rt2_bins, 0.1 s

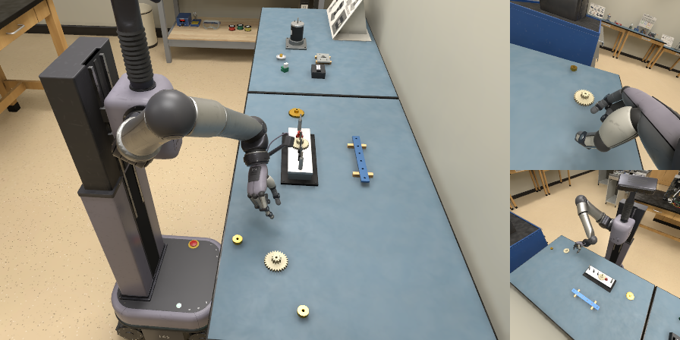R 416 -232 73, 48 -17 -86, -32 -95 0, 22, tips 12 15 104, 13 64 106, 5 36 62, -8 34 55. Base. Camera 414 -879 770, -5 75 -66, 100 8 0

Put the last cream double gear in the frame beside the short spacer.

0 126 113 126 128 128 125 185 128 128 128 128 128 128 128 128 128 128 128 128 128 128 128
